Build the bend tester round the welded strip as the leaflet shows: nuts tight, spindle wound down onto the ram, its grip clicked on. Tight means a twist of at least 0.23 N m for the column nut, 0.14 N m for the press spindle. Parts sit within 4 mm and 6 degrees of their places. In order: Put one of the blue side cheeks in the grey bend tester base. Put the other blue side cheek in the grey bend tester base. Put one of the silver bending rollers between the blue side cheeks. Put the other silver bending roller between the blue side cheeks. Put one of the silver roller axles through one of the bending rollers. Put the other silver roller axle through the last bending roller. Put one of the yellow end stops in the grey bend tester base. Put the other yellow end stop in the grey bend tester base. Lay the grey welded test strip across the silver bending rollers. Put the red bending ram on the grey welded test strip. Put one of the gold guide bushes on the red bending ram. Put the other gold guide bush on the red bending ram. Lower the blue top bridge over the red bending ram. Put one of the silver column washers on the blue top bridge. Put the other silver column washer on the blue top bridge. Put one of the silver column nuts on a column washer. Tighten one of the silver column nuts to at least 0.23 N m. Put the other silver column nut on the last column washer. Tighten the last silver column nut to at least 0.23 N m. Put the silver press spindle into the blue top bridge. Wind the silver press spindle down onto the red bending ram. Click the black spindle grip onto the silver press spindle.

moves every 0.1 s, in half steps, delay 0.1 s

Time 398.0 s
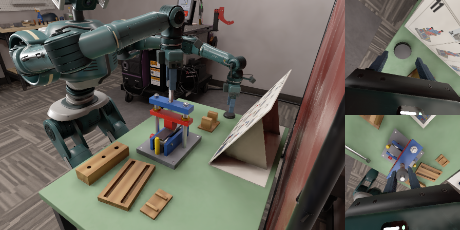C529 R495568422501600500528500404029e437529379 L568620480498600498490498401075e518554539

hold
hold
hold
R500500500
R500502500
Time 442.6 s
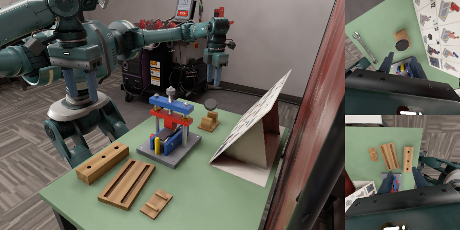C529 R442557379500600499405500531050e376530352 L539577456499600498541499409041e519537529

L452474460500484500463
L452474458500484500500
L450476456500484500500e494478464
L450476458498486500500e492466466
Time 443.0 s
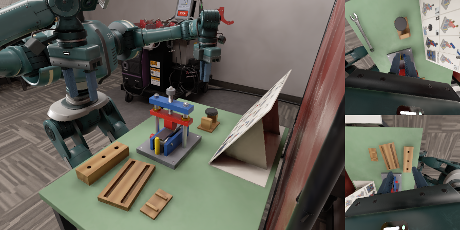C529 R442557379500600499405500531050e376530352 L528571447500600499553499415005e518533521

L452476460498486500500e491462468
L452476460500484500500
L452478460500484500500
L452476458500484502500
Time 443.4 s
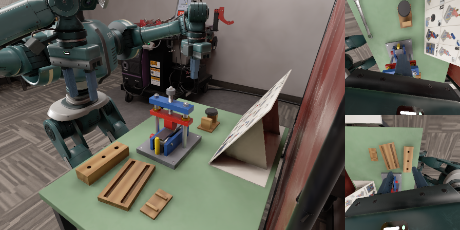C529 R442557379500600499405500531050e376530352 L518566438500600498562498422000e516526513

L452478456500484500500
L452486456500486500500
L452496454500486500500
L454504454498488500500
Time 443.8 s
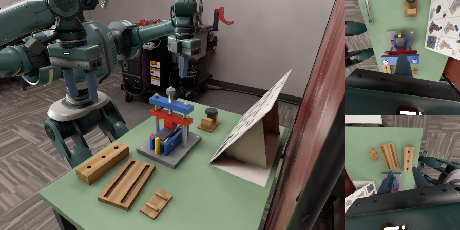C529 R442557379500600499405500531050e376530352 L507562428500600499571499430000e512523502

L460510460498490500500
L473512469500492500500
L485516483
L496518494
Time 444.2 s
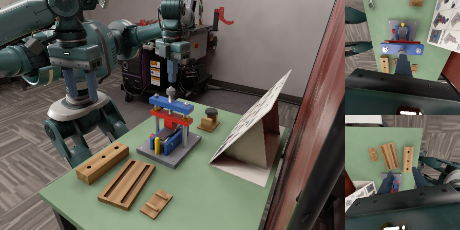C529 R442557379500600499405500531050e376530352 L500564421501600498576499435000e510523495

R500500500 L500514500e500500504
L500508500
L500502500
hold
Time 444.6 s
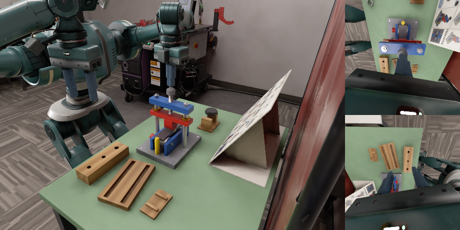C529 R442557379500600499405500531050e376530352 L499567420501600498576498435000e510524495

hold
L506496510500498500514
L515492519500498500532
L525490529500498500500
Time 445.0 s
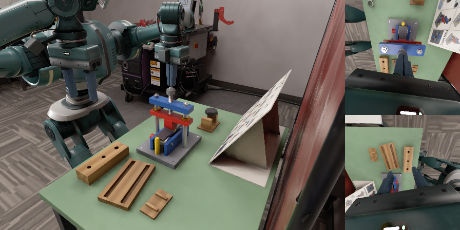C529 R442557379500600499405500531050e376530352 L501566422501600498576498436006e510524496

L534492537500496500531
L544504544500496500500
L552516548500496500522
L556524548500494500500
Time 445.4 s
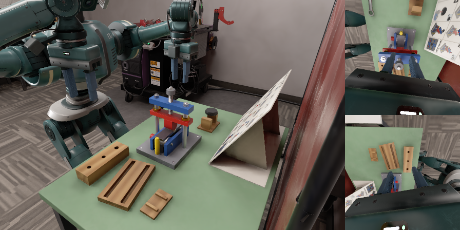C529 R442557379500600499405500531050e376530352 L509566430501600498578498437042e513524504

L558526547500494500513
L556526548500494500500
L556526548500494500509
L556526548
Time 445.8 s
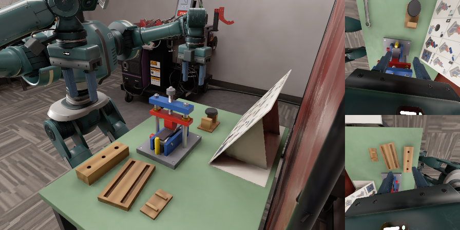C529 R442557379500600499405500531050e376530352 L523572443501600498581498442068e517530519

L556530548502496500508
L552532546502494500500
L546536542500494500500
L542544538500494500500
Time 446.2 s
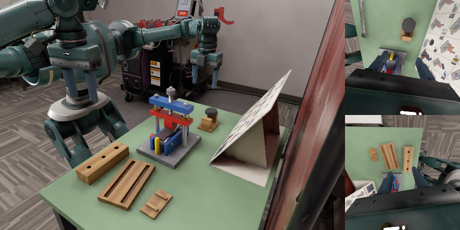C529 R442557379500600499405500531050e376530352 L535580453500600498583499445076e518534528

L540552538500494500500
L536556536e499520532
L532560535500496500500
L525564529500496498500
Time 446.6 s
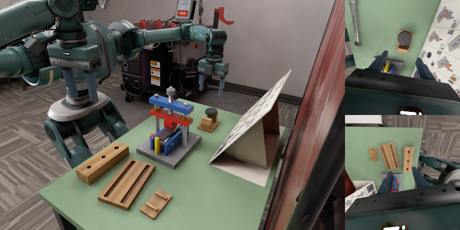C529 R442557379500600499405500531050e376530352 L543592461500600498585499448076e518540535

L521566523500496498500
L513560515
L504550506
L500538502
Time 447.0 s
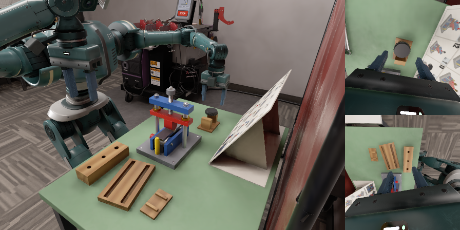C529 R442557379500600499405500531050e376530352 L546606465501600498586498449076e518545537

L500526500
L500516500
L502508500
L500504500
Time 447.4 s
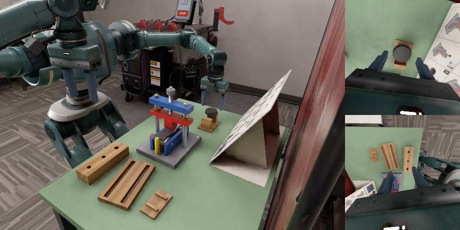C529 R442557379500600499405500531050e376530352 L546610465501600498586498449076e518547537

L500502500
hold
hold
L498504500
L498508500
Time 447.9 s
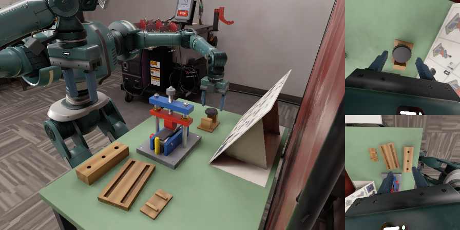C529 R442557379500600499405500531050e376530352 L546610465501600498586498449076e518547537

L500514502
L500520502500500500503
L500524500
L500524500
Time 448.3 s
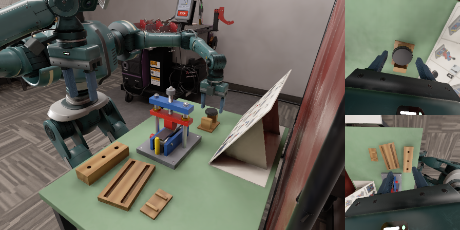C529 R442557379500600499405500531050e376530352 L546614465501600498586498449079e518549537

L500524500500500500495
L500526500
L500522500
L500518500
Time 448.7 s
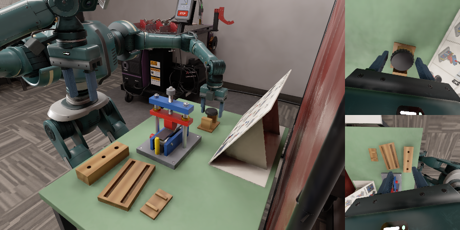C529 R442557379500600499405500531050e376530352 L546620465501600498586498449074e518551537

L500512500
L500508500
L500506500
hold
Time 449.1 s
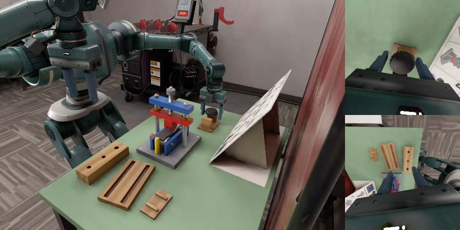C529 R442557379500600499405500531050e376530352 L546622465501600498586498449074e518552536

hold
L500500500500500500460
L500500500500500500460
L500500500500500500460
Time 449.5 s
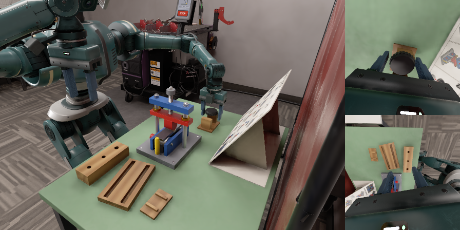C529 R442557379500600499405500531050e376530352 L546622465501600498586498449061e518552536

L500500500500500500460
L500500500500500500490
L500500500500500500490
L500500500500500500490
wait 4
L500496500
L500490500
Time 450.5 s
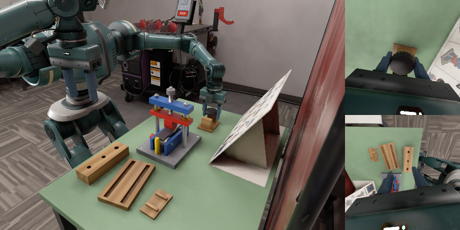C529 R442557379500600499405500531050e376530352 L546622465501600498586498449055e518552536

L500484500
L500480500
L500474498
L498472498
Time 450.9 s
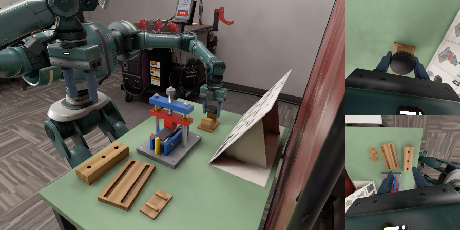C529 R442557379500600499405500531050e376530352 L546617465501600498586498449055e518550537

L494472496e502482498
Re498492502 L492474492
L490476490500502500500
L489478488
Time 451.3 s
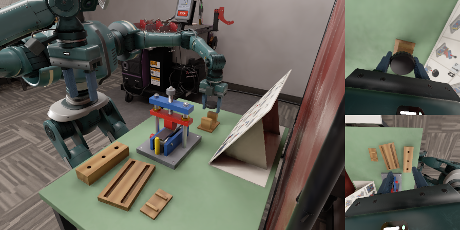C529 R442557379500600499405500531050e375529353 L544612464501600498586498449055e518547536

L490480490
L492482492
L494488494
L496492496500502502500
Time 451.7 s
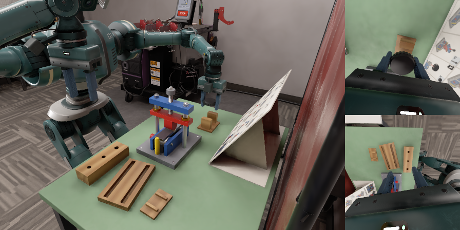C529 R442557379500600499405500531050e375529353 L542608462501600498586498448055e519545535

hold
L500498500500500500500
L500498500
hold
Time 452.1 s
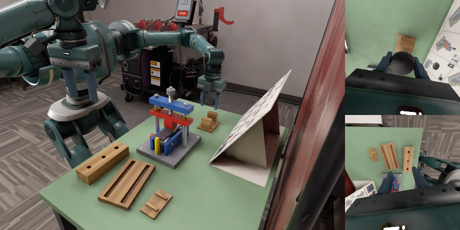C529 R442557379500600499405500531050e375529353 L542607462500600498585499448055e519545535

hold
L496494496
L494488492
L490480490500502500500
L485472489
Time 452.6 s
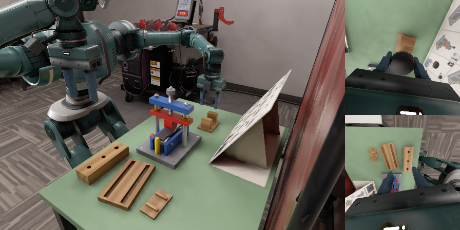C529 R442557379500600499405500531050e375529353 L541605460500600498585499448055e519544534

L483466485500502500500
L481464483500502500500
L479462483500502500500
L479460485500502500500
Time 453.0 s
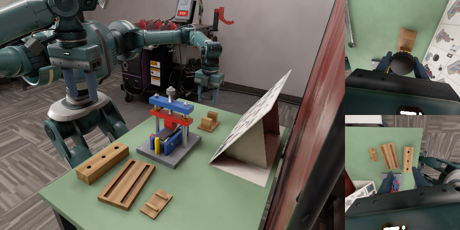C529 R442557379500600499405500531050e375529353 L537598457501600498584498446055e519541532

L481462483500502500500
L481462481500502500500
L481462483
L479462481500502500500
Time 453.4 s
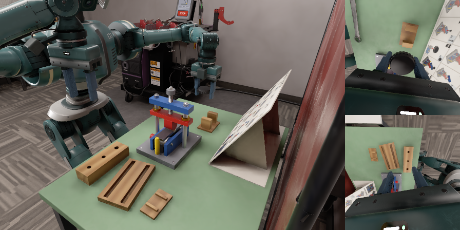C529 R442557379500600499405500531050e375529353 L534590454501600498584498445055e519538530

L479466481500504500500
L479468479
L477470477500502500500
L475472477500502500500
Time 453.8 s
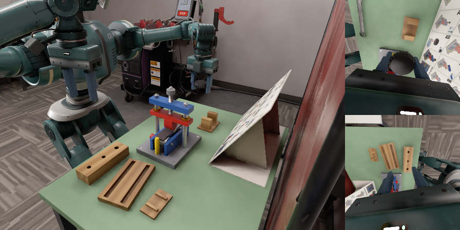C529 R442557379500600499405500531050e375529353 L528582449501600498582498443055e518534524

L475474475500504500500
L475474473
L473476473500502500500
L469478471500504502500
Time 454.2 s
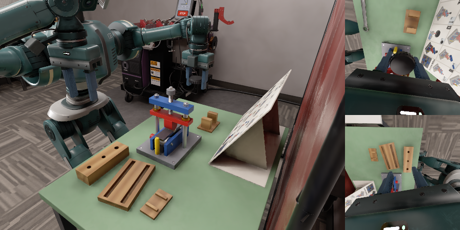C529 R442557379500600499405500531050e375529353 L522576443501600498581498442055e517531518

L469478471500504500500
L471478471500504500500
L473478471
L473478471500504500500
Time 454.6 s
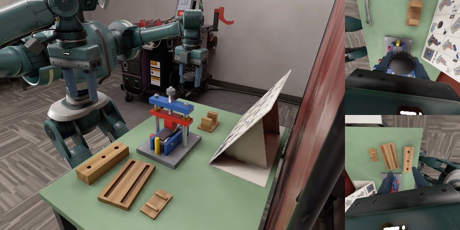C529 R442557379500600499405500531050e375529353 L516571436500600498579499439055e516528511

L471480471
L471480471500502500500
L471482471500504500500
L471486471
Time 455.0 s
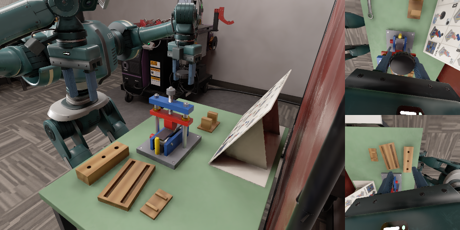C529 R442557379500600499405500531050e375529353 L509566430500600498578499437055e513525504

L471494469498502500500
L471502469498502500500e489492470
L473512473500504500500
L477518477
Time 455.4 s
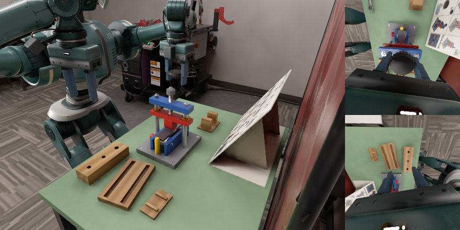C529 R442557379500600499405500531050e375529353 L503565424500600498577498436055e511524499

L485524485
L494526494
L498522500
L500516500
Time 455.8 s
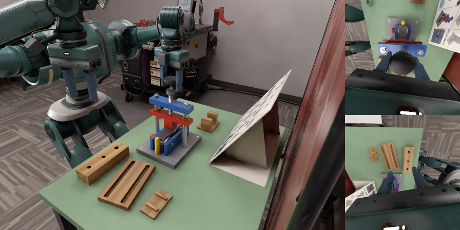C529 R442557379500600499405500531050e375529353 L500570420500600498576498435055e511526496

L500510500
hold
L500502500
hold
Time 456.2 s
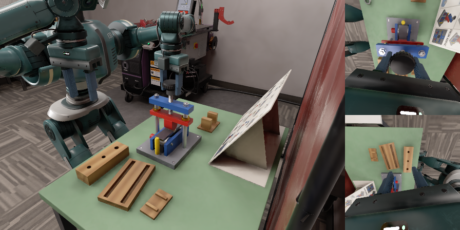C529 R442557379500600499405500531050e375529353 L500573420500600498576498435055e511527496

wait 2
L500500500
L500502500
hold
L500504500
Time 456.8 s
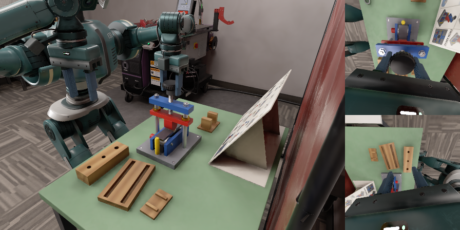C529 R442557379500600499405500531050e375529353 L500573420500600498576498435055e511527496

L500504500
L502504500
L502506500
L500506500
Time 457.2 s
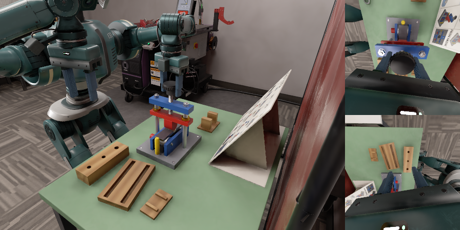C529 R442557379500600499405500531050e375529353 L500574420500600498576498435055e511528496

L498504500
L500504500
L500504500
L500504500
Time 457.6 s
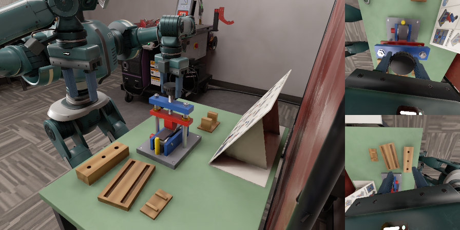C529 R442557379500600499405500531050e375529353 L500575420500600498576498435055e511528496

hold
L500504500
hold
hold
hold
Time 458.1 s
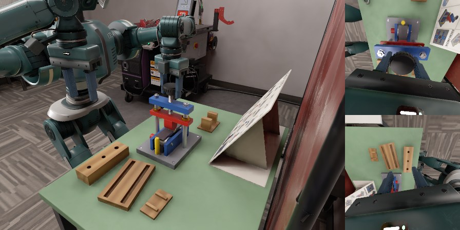C529 R442557379500600499405500531050e375529353 L500576420501600498576498435055e511528496

hold
hold
hold
hold
L500504500
L500506500
L500508498
L500510498
L500512498
L500514498
L500516498
hold
L500518498
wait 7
L500516498
L500514498
L500512498
L500510498
L500506500
L500504500
L500500498
hold
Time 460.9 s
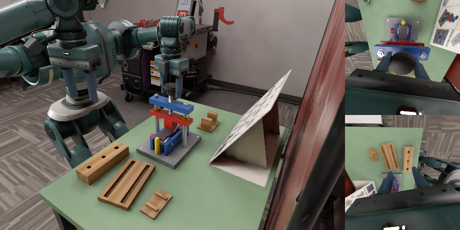C529 R442557379500600499405500531050e375529353 L500576420500600498576499435055e511529496

L500496500
hold
hold
L500494500
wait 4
L500498500
L500500500500500500521
hold
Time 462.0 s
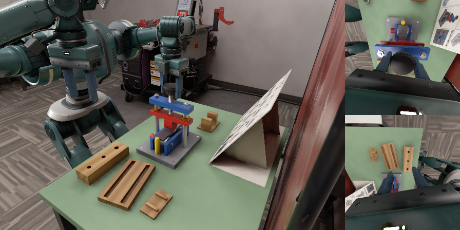C529 R442557379500600499405500531050e375529353 L500575420501600498576498435061e511528496

L500502500
hold
hold
L498492500
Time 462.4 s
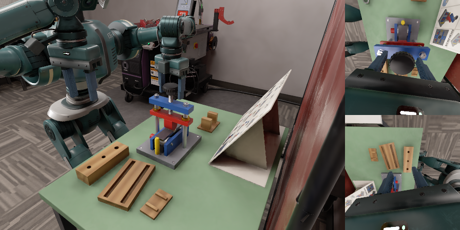C529 R442557379500600499405500531050e375529353 L500576420500600498576498435076e511528496

L498478500
L500462500
L500452502
L502452510
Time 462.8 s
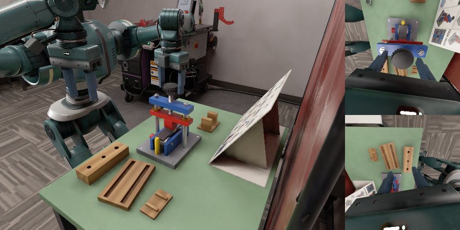C529 R442557379500600499405500531050e375529353 L500569420500600498576498435076e511526495

L507456522
L514468541
L519482557
L521490563
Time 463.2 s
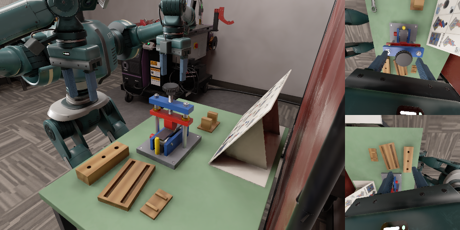C529 R442557379500600499405500531050e375529353 L502561429501600498576498435076e512522503

L521490565e511484568
L521492567e505476574
L519494567
L519496567
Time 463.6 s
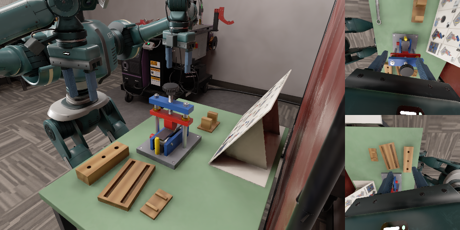C529 R442557379500600499405500531050e375529353 L507559444501600498576498435076e514520519

L519496565
L517498567
L515498569
L515498569
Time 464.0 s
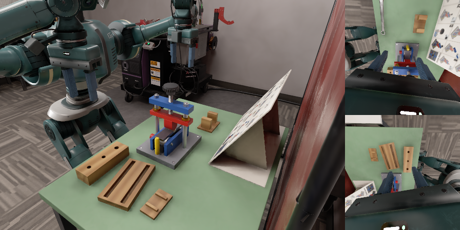C529 R442557379500600499405500531050e375529353 L510559457501600498576498435076e515521530

L515500569e491508566
L515500567
L515500567
L517500569
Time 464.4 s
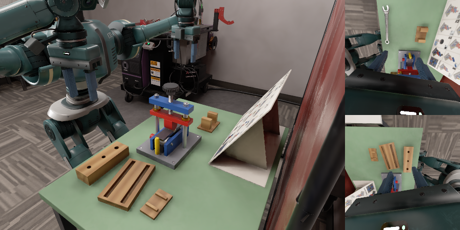C529 R442557379500600499405500531050e375529353 L514558474501600498576498435076e512525548

L517500567
L515500557
L512500548
L508500534
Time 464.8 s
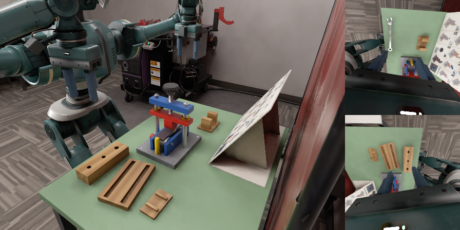C529 R442557379500600499405500531050e375529353 L517558487500600498576498435076e509529560

L505500524
L503498514
L502500506
L502500502
